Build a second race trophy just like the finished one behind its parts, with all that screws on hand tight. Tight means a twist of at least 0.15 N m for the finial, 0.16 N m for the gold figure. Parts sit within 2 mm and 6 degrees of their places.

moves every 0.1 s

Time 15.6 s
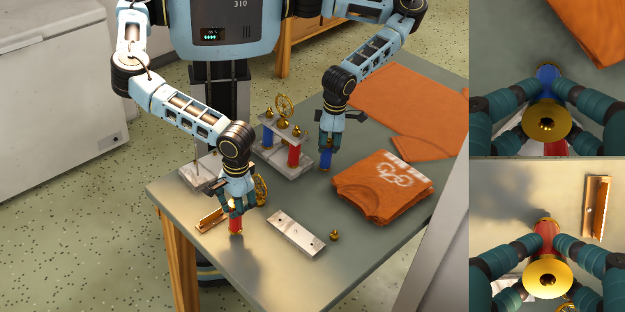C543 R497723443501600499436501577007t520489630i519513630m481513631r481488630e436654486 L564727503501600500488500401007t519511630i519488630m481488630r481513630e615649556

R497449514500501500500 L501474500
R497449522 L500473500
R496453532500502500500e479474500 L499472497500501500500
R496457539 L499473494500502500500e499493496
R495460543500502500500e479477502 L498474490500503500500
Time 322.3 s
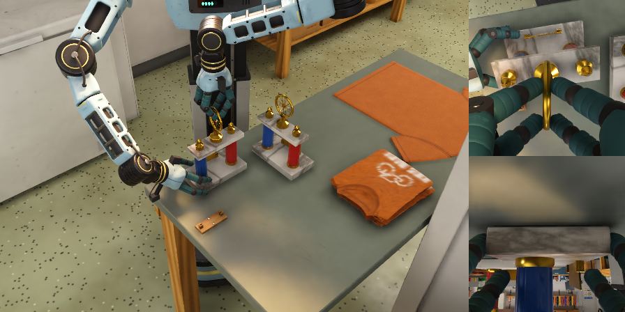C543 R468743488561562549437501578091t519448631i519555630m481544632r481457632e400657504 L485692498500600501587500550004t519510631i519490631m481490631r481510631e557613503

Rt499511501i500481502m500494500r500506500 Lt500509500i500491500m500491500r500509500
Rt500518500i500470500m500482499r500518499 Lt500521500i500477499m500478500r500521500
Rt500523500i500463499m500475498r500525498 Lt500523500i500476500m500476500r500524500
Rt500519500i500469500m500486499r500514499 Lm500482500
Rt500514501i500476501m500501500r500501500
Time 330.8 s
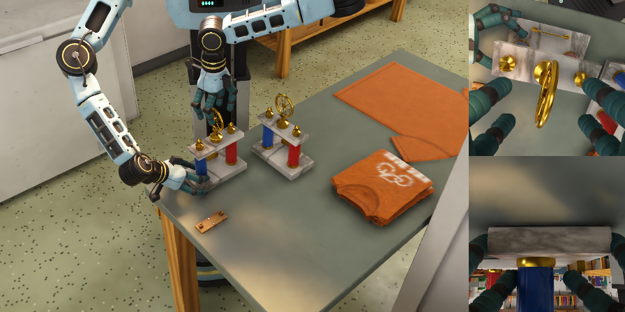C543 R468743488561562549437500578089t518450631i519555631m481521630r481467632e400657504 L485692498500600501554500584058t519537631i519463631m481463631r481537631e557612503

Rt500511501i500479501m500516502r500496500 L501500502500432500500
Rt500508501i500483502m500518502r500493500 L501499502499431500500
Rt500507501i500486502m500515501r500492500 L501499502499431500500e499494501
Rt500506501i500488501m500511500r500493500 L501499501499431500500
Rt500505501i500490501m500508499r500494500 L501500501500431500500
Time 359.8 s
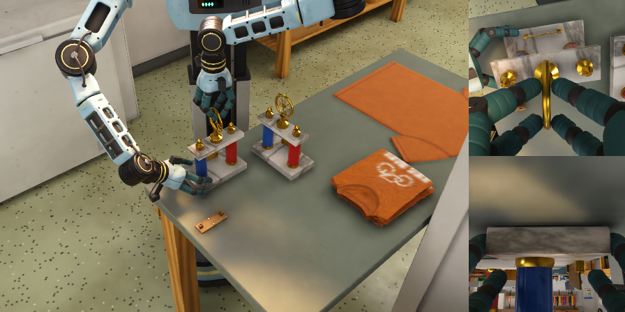C543 R468743488561562549437501578091t519448631i519555630m481545632r481456631e400657504 L485692498500600501587500550008t519512629i519487629m481489630r481513630e557613503

Rt500518500i500471500m500482499r500518499 L501500501t500524502i500476501m500474501r500524501
Rt500517500i500473500m500488499r500512499 Li500480501m500478501
Rt500513501i500479501m500499500r500501500 Lt500511500
Rt500509501i500483502m500508501r500495501 Li500494501
Rt500507501i500485502m500511501r500493500 Lt500502500
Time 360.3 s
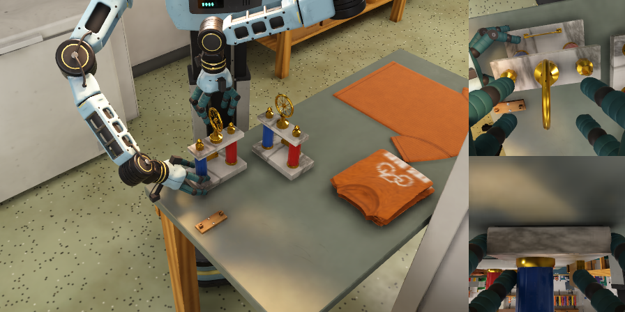C543 R468743488561562549437501578090t519448631i519555630m481533632r481464632e400657504 L485692498500600501587500550055t519536631i519465631m481464631r481536631e557613503

Rt500506501i500488502m500511500r500492500
Rt500505501i500489502m500509500r500493500 L501500501500499500500r500501500
Ri500491502m500507500r500494500 L501500501500493500500
Rt500507501i500486502m500501500r500499500 L501500501500484500500
Rt500512501i500479501m500491500r500509500 L501500501500467500500
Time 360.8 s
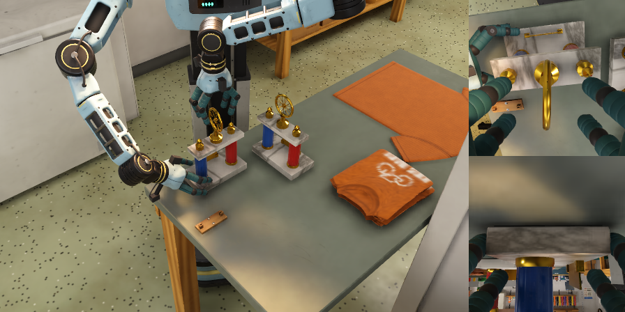C543 R468743488561562549437501578091t519448631i519555631m481545632r481455632e400657504 L485692498500600501583500555058t519537631i519463631m481464631r481537631e557613503

Rt500520500i500467499m500479498r500521498 L502500501500451500500e499496500
Rt500527499i500457496m500470495r500530495 L502499501500439500500
Rt500523499i500464498m500483497r500517497 L501499501500434500500
Rt500516501i500473501m500502501r500504500 L501500501499432500500
Rt500511501i500478501m500515503r500497500 L500500502499431500500
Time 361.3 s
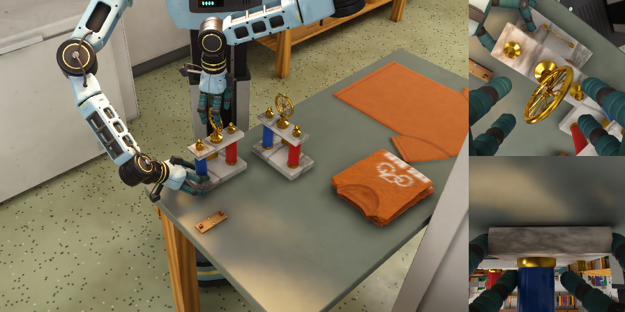C543 R469743488561562549437500578090t519450630i519556630m481521630r481467632e400657504 L485692498500600501520499598058t519537631i519463631m481463631r481537631e556612503

Rt500508501i500482501m500518502r500493500 L500500502499431500500
Rt500507501i500485502m500515501r500492500 L500499502500431500500e499495501
Rt500506501i500488502m500512500r500493500 L501499501500431501500
Rt500506501i500490502m500509500r500493500 L502499501500431500500
Rt500505501i500491502m500507500r500494500 L501499501500431500500
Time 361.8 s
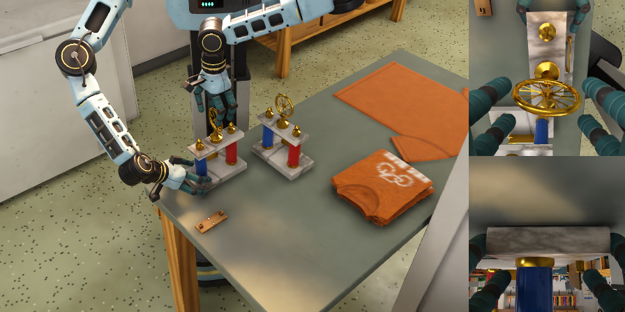C543 R468743488561562549437501578091t519448631i519555630m481543632r481458632e400657504 L484692498499600500431500572058t519537631i519463631m481463631r481537631e556610504

Rt500507501i500487502m500501500r500499500 L501500501500431500500
Rt500511501i500480501m500492500r500508500 L501500501499431500500
Rt500519501i500469500m500481499r500519499 L501500501499432500500
Rt500526499i500458497m500471496r500529496 L501500502500435500500
Rt500522500i500465499m500483498r500517498 L501500502500440500500e497494500
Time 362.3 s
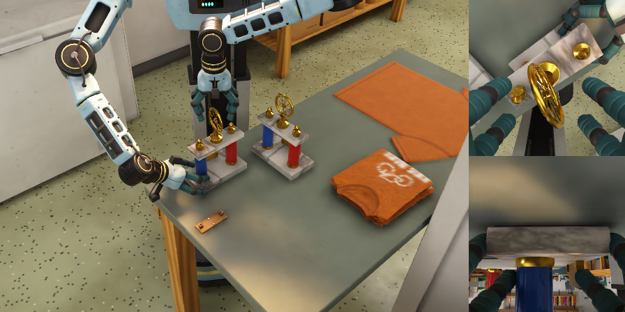C543 R468743488561562549437501578089t519449631i519555631m481529631r481466632e400657504 L484692497500600499401500486058t519537631i519463631m481463631r481537631e555609504

Rt500515500i500474500m500501500r500504499 L501499502500457500500
Rt500511501i500479501m500514502r500497500 L500499502
Rt500508501i500483501m500518502r500493500 L500499502500491500500
Rt500507501i500486502m500515501r500492500 Lt500495500i500505500m500505500r500495500
Rt500506501i500488502m500512500r500493500 Lt500498500i500502500m500502500r500498500
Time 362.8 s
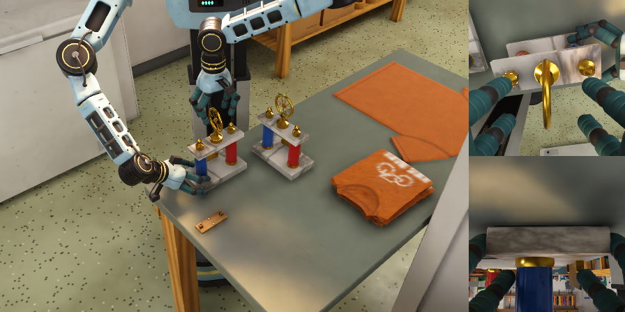C543 R468743488561562549437501578091t519448631i519555630m481537632r481461632e400657504 L483692497500600499413500450056t519536631i519463631m481464631r481536631e555607504

Rt500506501i500490502m500508500r500494500 Lt500492499i500512498m500512498r500488498
Lt500495500i500505500m500505500r500495500
Rt500509501i500484501m500498500r500502500 L501500501t500495500i500505500m500505500r500495500
Rt500514501i500475501m500488500r500511500 Lt500496501i500503501m500503501r500497501
Rt500522500i500465499m500477498r500523498 Lt500493499i500512498m500511498r500489498
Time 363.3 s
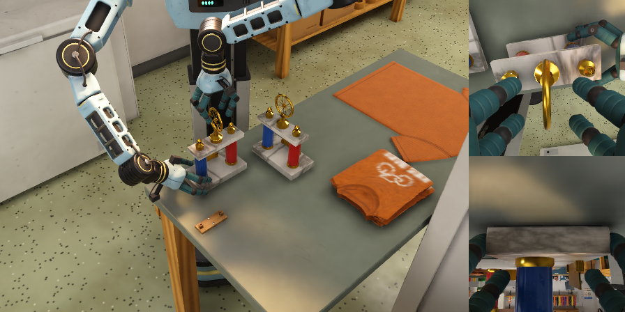C543 R468743488561562549437501578090t519448631i519555631m481541632r481459632e400657504 L483692497500600499413500450040t519528631i519471631m481472631r481528631e555607504

Rt500523500i500464498m500478497r500522497 Lt500498500i500502500m500502500r500498500
Rt500518500i500472500m500493499r500507499 Lt500494499i500509498m500508498r500492499
Rt500513501i500478501m500508501r500499500 Lt500498500i500502500m500502501r500499501
Rt500509501i500481502m500515502r500494500 Lt500489501i500511501m500510501r500490501
Rt500507501i500485502m500515501r500492500 Lt500489501i500509501m500509501r500491501
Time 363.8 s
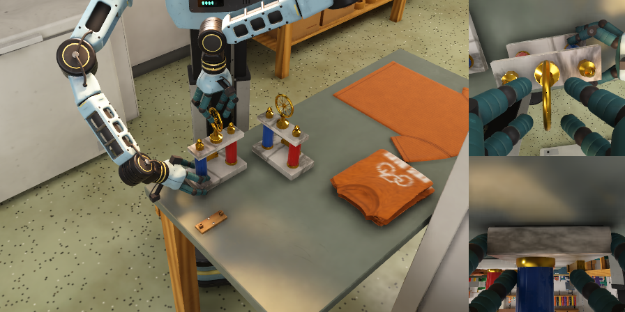C543 R468743488561562549437501578090t519449631i519555630m481532632r481464632e400657504 L484692497500600500413500450023t519521631i519481631m481481631r481520631e555607504

Rt500506501i500487502m500512500r500493500 Lt500496498i500506498m500506498r500493498
Rt500506501i500489502m500509500r500493500 Lt500488495i500519492m500519492r500481492
Rt500505501i500491502m500507500r500494500 Lt500496499i500504499m500504499r500496499
Rt500508501i500486501m500501500r500501500 Lt500491498i500512496m500511496r500489496
Rt500513501i500478501m500491500r500509500 Lt500487495i500520490m500520490r500480490
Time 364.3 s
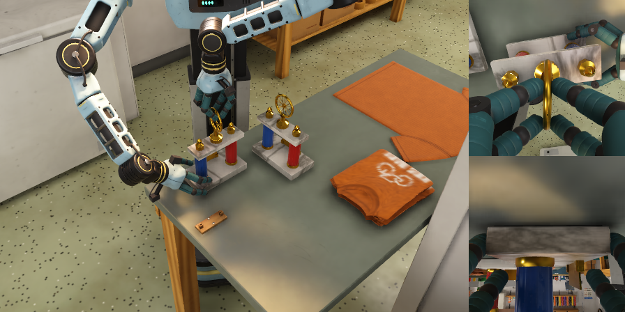C543 R468743488561562549437501578091t519448631i519555631m481545632r481456632e400657504 L484692497500600499413500450003t519510630i519491629m481490629r481510629e555607504

Rt500521500i500466499m500479498r500522498 Lt500484492i500524486m500524486r500476486
Rt500527499i500458497m500472496r500528496 L501500501500501500500t500486493i500522488m500522488r500479488
Rt500522500i500466499m500485498r500515498 L501499501500511500500t500488494i500519489m500519490r500481490
Rt500515501i500474501m500503501r500503500 L501499501500524500500t500489495i500518490m500518491r500483491
Rt500511501i500479501m500515502r500496500 L501499501500541500500i500517491m500517491
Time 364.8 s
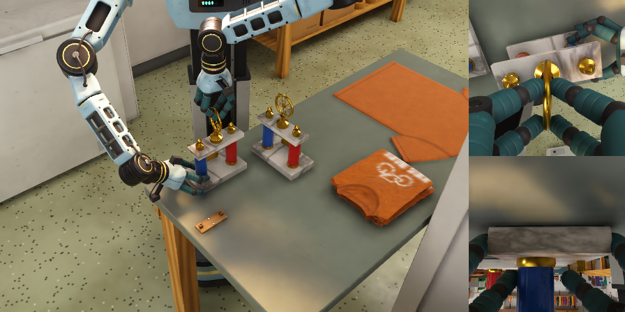C543 R468743488561562549437500578090t519449631i519555630m481522630r481467632e400657504 L484692497500600500409500459001t519509629i519492629m481491629r481509629e555607504

Rt500509501i500483502m500518502r500493500 L501499501500555500500t500490495r500484491
Rt500507501i500486502m500515501r500492500 L501499501500564500500m500516492r500484492
Rt500506501i500488502m500511500r500493500 L501499501500568500500t500490496i500516492
Rt500505500i500489501m500508499r500494499 L501499501500569501500
Rt500506501i500488501m500504499r500497500 L501499502500569501500
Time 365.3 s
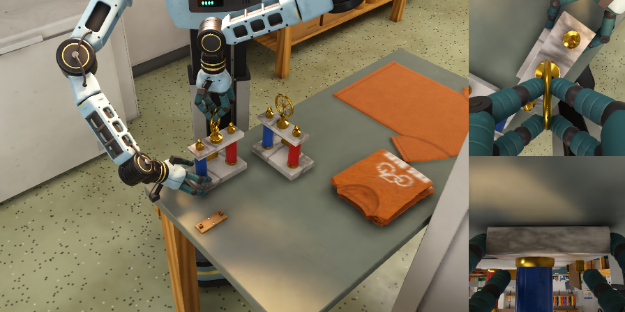C543 R468743488561562549437501578091t519448631i519555631m481543632r481457632e400657504 L484692498500600500408500540001t519509629i519491629m481492629r481509629e556610503

Rt500510501i500482501m500496500r500505500 L501499502500569501500
Rt500516501i500474501m500487500r500513500 L501499502500569500500t500491496i500515493m500514493r500485493e501501500
Rt500518500i500471500m500484499r500516499 L501499502500569500500t500492496i500514493r500486493
Rt500515501i500476501m500492500r500508500 L501499502500569500500m500513494r500487494
Rt500511501i500481501m500502500r500498500 L501499502500569500500t499493497i500513493m500512494
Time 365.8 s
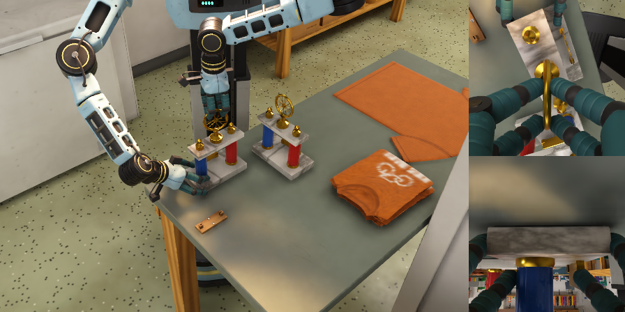C543 R468743488561562549437501578090t519449631i519555630m481531632r481465632e400657504 L484692498500600500480500598001t519509629i519491630m481491629r481509629e556611503

Rt500508501i500484501m500509500r500494500 L501499502500569500500
Rt500507501i500487502m500511500r500492500 L501499502500569500500t500492497i500514493m500513494
Rt500506501i500489502m500510500r500492500 L501499502500568500500
Rt500505501i500490502m500508500r500494500 L501499501500561500500
L501499501500551500500
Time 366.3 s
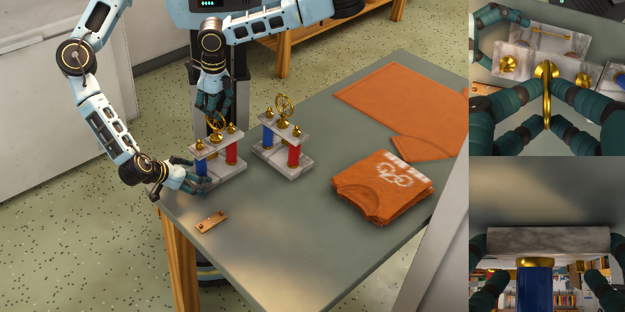C543 R468743488561562549437501578091t519448631i519555631m481544632r481457632e400657504 L485692498500600500568500574002t519509630i519491629m481491629r481509629e557613503

Rt500508501i500484501m500498500r500503500 L501499501500534500500
Rt500514501i500475501m500488500r500512500 L501499501500519500500t500493497i500513494m500511495r500488495
Rt500522500i500464499m500476498r500524498 Lt500494497i500512495
Rt500524500i500462498m500476497r500523497 Lr500489495
Rt500518500i500471500m500492499r500508499 Lm500510496
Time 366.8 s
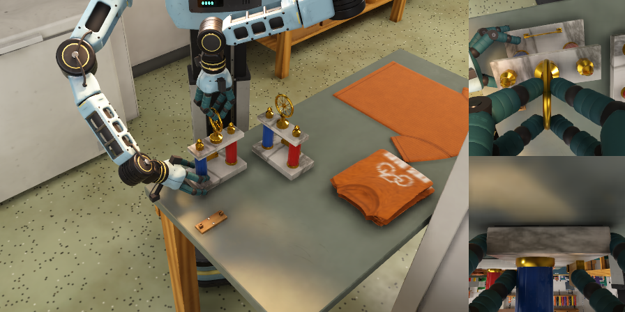C543 R468743488561562549437500578089t519449631i519555631m481526631r481466632e400657504 L485692498500600501587500550002t519509629i519491630m481491629r481510630e557613503

Rt500513501i500477501m500507501r500499500 Li500512494m500510495
Rt500509501i500483502m500517502r500493500 Lt500497498i500507497m500506497r500494497
Rt500507501i500486501m500517501r500492500 Lt500499500i500501500m500501500r500499500
Rt500506501i500488501m500514500r500492500 Lt500502500i500498500m500498500r500502500
Rt500505501i500490502m500510500r500493500 Lt500504500i500496500m500496500r500504500
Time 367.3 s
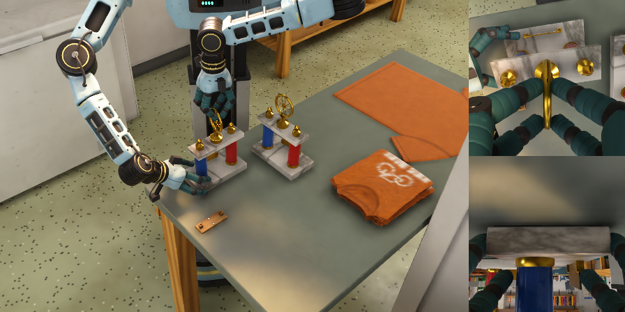C543 R468743488561562549437501578091t519448631i519555630m481540632r481459632e400657504 L485692498500600501587500550004t519511630i519490630m481490630r481511630e557613503

Rr500495500 Lt500510500i500490500m500490500r500510500
Rt500508501i500485502m500499500r500501500 Lt500522501i500477501m500477501r500522501
Rt500514501i500476501m500488500r500512500 Lt500522501i500477501m500477501r500522501
Rt500523499i500463498m500475497r500525497 Lm500483501
Rt500528498i500456495m500470494r500530494 Lr500509500
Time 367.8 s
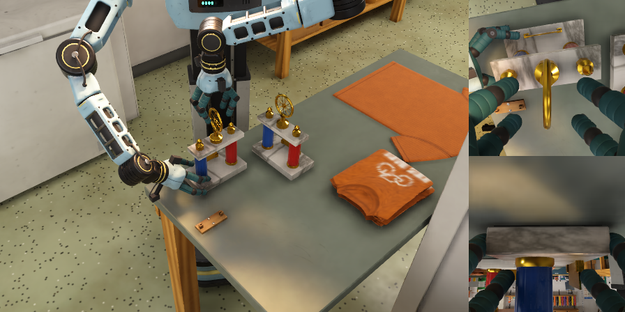C543 R468743488561562549437501578090t519448631i519554631m481535632r481465632e400657504 L485692498500600501587500550051t519534631i519467631m481467631r481533631e557613503

Rt500523499i500464498m500485497r500515497 Lm500496500
Rt500515501i500472501m500505502r500503500 Lt500501500i500498500m500498500
Rt500510501i500477502m500517504r500496501
Rt500508501i500481502m500519503r500493500 L500499502500496500500
Rt500507501i500485502m500516501r500492500 L501500502500489500500
